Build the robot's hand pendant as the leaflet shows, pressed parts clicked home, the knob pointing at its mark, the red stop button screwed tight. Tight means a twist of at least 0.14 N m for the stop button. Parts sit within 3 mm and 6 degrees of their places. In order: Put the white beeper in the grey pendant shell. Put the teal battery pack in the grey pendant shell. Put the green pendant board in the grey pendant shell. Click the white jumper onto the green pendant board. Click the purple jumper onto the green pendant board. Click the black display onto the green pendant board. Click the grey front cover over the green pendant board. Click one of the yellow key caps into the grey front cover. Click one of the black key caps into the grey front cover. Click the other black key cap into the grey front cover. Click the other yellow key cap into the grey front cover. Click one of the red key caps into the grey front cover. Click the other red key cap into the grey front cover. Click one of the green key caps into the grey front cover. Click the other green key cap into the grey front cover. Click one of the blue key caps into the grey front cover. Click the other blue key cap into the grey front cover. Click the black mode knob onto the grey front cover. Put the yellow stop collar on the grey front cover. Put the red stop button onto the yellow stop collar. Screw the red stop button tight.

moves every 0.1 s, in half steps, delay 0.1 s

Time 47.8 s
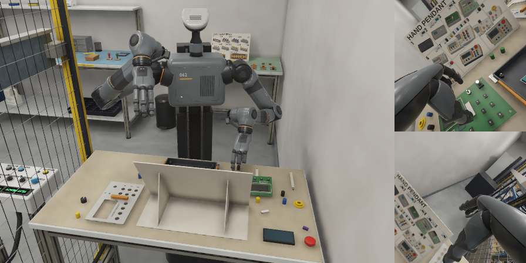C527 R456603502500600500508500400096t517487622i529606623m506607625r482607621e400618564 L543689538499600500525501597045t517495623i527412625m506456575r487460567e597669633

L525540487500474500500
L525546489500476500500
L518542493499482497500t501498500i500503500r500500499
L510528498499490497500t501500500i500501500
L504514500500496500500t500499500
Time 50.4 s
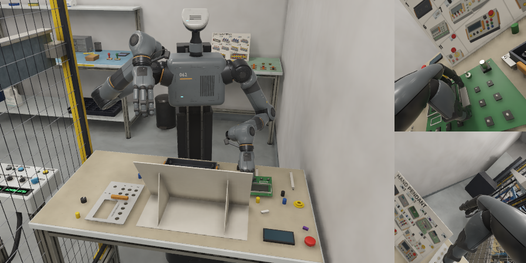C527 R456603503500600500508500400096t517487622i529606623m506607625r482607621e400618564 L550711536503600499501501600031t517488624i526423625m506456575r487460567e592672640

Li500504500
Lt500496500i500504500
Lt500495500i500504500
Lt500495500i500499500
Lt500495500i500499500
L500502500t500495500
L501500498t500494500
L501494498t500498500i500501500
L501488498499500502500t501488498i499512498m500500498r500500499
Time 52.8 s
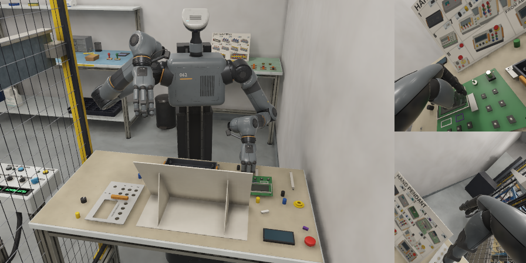C527 R456603502500600500508500400096t517487622i529606623m506607625r482607621e400618564 L550700535499600500501500600000t517459624i524448625m506456575r487460566e593672638

Lm500500497r500500497
Lt507474487m500500497r500500497
Lt508481490i499517489m500500497r500500497
Lt506485492i499512492m500500498
Lt505499500i501493503m500501499
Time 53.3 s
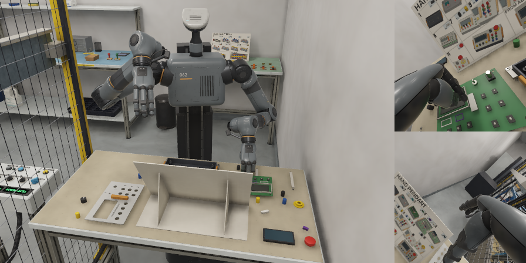C527 R456603502500600500508500400096t517487622i529606623m506607625r482607621e400618564 L550700536499600500501500600000t512449619i523462619m506455571r487460561e593672638

Lt499525507i503463509m500501501r500500502
Lt499547506i505443506m500501503r500500504
Lt499554503i505442502m500501504r500500505
Lt505534499r500500504
Lt506523496i501487496
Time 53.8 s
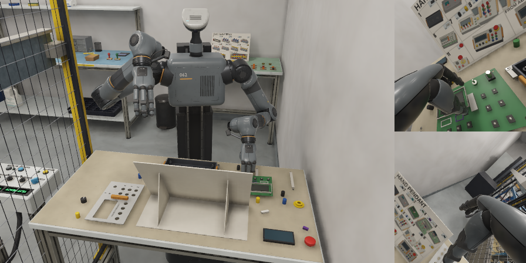C527 R456603502500600500508500400096t517487622i529606623m506607625r482607621e400618564 L550700536499600500501500600041t511490626i528408627m506456573r487460564e593672638

hold
hold
hold
L500502500t500496501i500502500
L498506499t500493502i500505500
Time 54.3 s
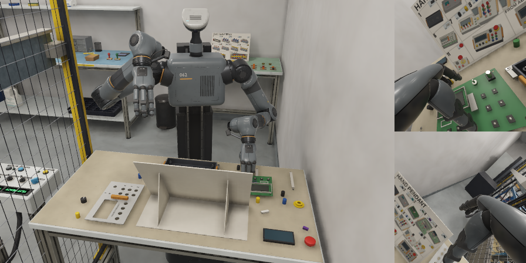C527 R456603502500600500508500400096t517487622i529606623m506607625r482607621e400618564 L550700536499600500501500600068t517512622i529399625m506457575r487460566e593672638

L500508500t500491501i500502499
L503508499t500491500i500501498
L503508499t500490497i500505498
L500508500t500489491i499509493
L499508502t500488486i499512488
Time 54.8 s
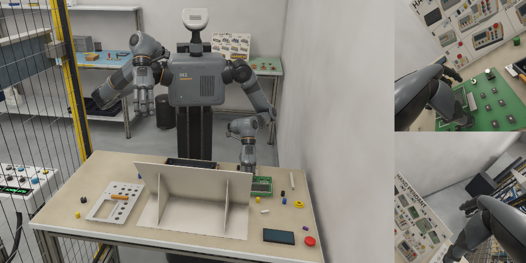C527 R456603502500600500508500400096t517487622i529606623m506607625r482607621e400618564 L550702535499600500501500600051t517499623i528407625m506457575r487460566e593672638

L500506500t500495493i500509488
Lt500496493
Lt500498499i500501500
Lt500492498i499506500m500500498r500500498
Lt500499500i500502499m500499500r500500501
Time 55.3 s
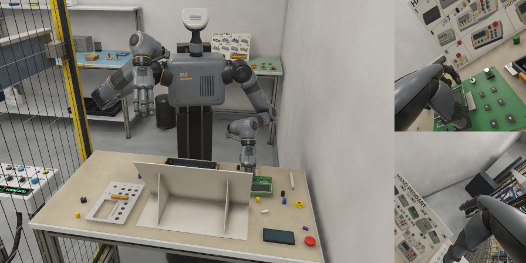C527 R456603502500600500508500400096t517487622i529606623m506607625r482607621e400618564 L550703535499600500501500600032t517487610i527420612m506457575r487460566e592672638

L502500501t500496499i500505497m500500498r500500499
L501502503t500493499i499507497m500500497r500500497
L501506503499500497500t500503500i500497500m500500501r500500501
L499512502499502497500t500506500r500500502
L500518500499502497500t500505498i501495499
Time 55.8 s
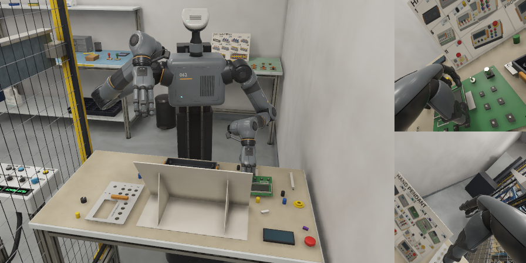C527 R456603502500600500508500400096t517487622i529606623m506607625r482607621e400618564 L550704536500600499501501600022t517480610i526427610m506456572r487460564e592672639

L502520501499502497500t500503500i500497500
L502522501500502496500t500502501i500498501
L502522501
L502520501501502498500
L502518501
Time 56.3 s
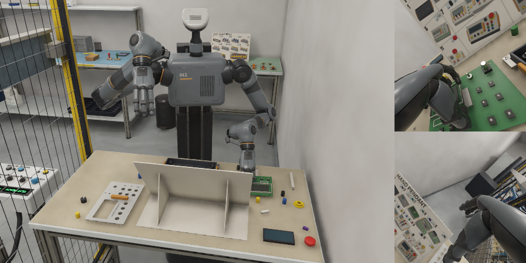C527 R456603502500600500508500400096t517487622i529606623m506607625r482607621e400618564 L551709536503600499503501600032t517487610i527420611m506456575r487460567e592672640

L502518501
L502518501
L500518500
L500512500
L500508500
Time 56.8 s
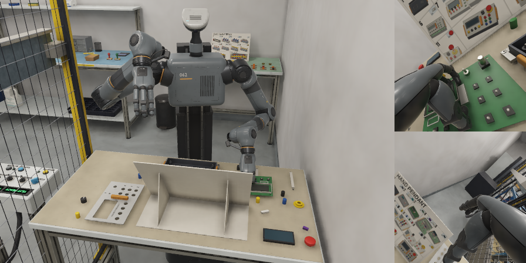C527 R456603502500600500508500400096t517487622i529606623m506607625r482607621e400618564 L551714536503600499504500600033t517487610i527420611m506456575r487460567e592672641

hold
Li500499501
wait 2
Lt500495498i500505498
hold
Lt500495498
Lt500500499i500504500
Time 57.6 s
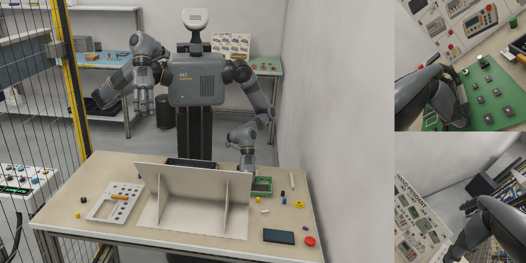C527 R456603502500600500508500400096t517487622i529606623m506607625r482607621e400618564 L551715536503600499504501600028t517484608i527424609m506456575r487460567e591672641

Lt500502500i500505500
Lt500499500i500501500
Lt500495499i500502499m500500499r500500499
L499500502t501491498i500505498m500500497r500500497
L500498500t501490498i500508497
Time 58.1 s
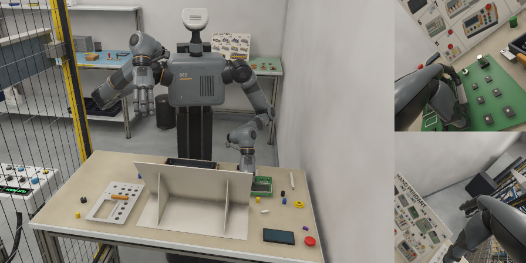C527 R456603502500600500508500400096t517487622i529606623m506607625r482607621e400618564 L551715536503600499504500600025t517484608i526427609m506456575r487460567e591672641

L500496500m500500497r500500497
L502492501t501491499i499509498m500500497r500500497
L502492501498500499500m500500497r500500497
L500492500i499510497m500500497r500500497
hold
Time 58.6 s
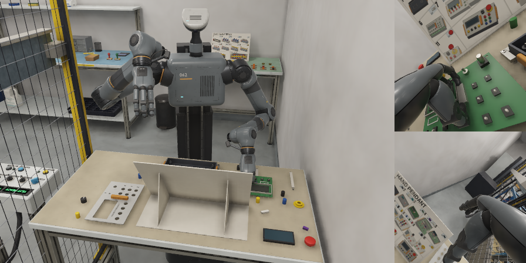C527 R456603502500600500508500400096t517487622i529606623m506607625r482607621e400618564 L551714536504600499504501600023t517481608i526427609m506456570r487460561e592672641

L500496500m500500497r500499497
hold
Lm500500497r500499498
hold
Lt502487497i499513495m500499498r500499499
